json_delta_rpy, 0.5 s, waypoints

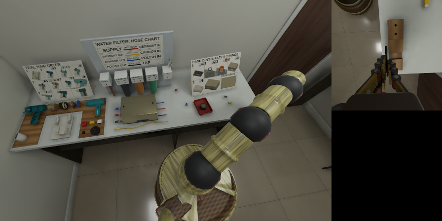R 140 -765 83, 0 0 -100, 92 -39 0, 4. Head -32 59. Camera 30 145 994, 44 -27 -86, -52 -85 0

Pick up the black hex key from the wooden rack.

{"arm": {"position": {"x": 0.7, "y": 2.0, "z": 17.6}, "rotation": {"roll": 0.1, "pitch": 0.1, "yaw": 0.0}, "grip": 0.00}, "head": {"pan": 0.4, "tilt": 0.0}}
